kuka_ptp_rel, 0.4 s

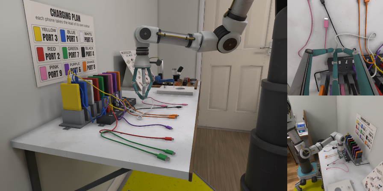R joints 13 26 -24 98 29 -98 -29, 490 -279 49, 1 0 -100, 58 82 0, 0, tips 0 -11 197, 4 2 199, -3 2 199. Torso joints 520. Base. Camera 214 562 286, 30 -92 -25, -95 -30 -2

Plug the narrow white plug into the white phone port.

PTP_REL {A1 2.68, A2 1.54, A3 1.22, A4 -4.11, A5 8.96, A6 0.55, A7 -10.22}
GRIP(54.5)
